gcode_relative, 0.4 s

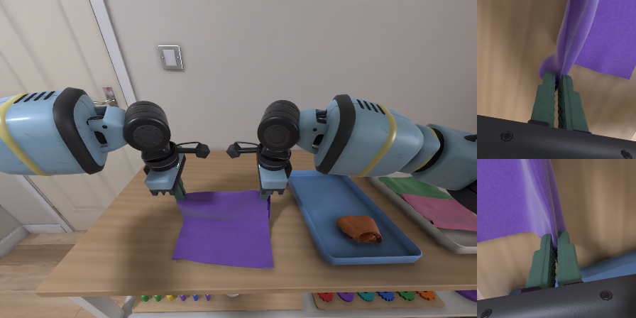R 559 -68 884, 20 2 -98, 98 1 20, 5. L 558 157 883, 20 -2 -98, -98 -1 -20, 6. Base. Head 0 32. Camera 245 0 1188, 85 0 -53, 0 -100 0

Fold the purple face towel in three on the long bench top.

T1 G91 G1 X35.1 Y0.4 Z4.6 A-0.4 B-0.5 C0.0 S0.0
T2 G91 G1 X34.3 Y-0.1 Z2.7 A0.4 B-0.2 C0.0 S7.3
